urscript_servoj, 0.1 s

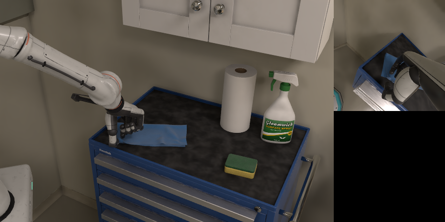R joints -13 4 126 29 37 -81, 497 185 972, -6 -11 -99, 57 81 -12, 17, tips 24 40 154, 24 94 157, 9 62 105, -14 57 94, -31 56 85. Torso joints 542. Camera 354 -919 1791, 23 81 -53, 96 -27 0
servoj([-0.2274, 0.0679, 2.2032, 0.5009, 0.6432, -1.4170])
rq_move(224)
set_thumb([0.024, 0.040, 0.154])
set_index([0.024, 0.094, 0.157])
set_middle([0.009, 0.062, 0.105])
set_ring([-0.014, 0.057, 0.094])
set_little([-0.031, 0.056, 0.085])
set_torso([0.542])

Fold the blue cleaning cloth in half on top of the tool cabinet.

servoj([-0.2261, 0.0822, 2.2127, 0.5363, 0.6239, -1.4468])
rq_move(223)
set_index([0.024, 0.094, 0.156])
set_middle([0.009, 0.062, 0.106])
set_little([-0.030, 0.056, 0.085])
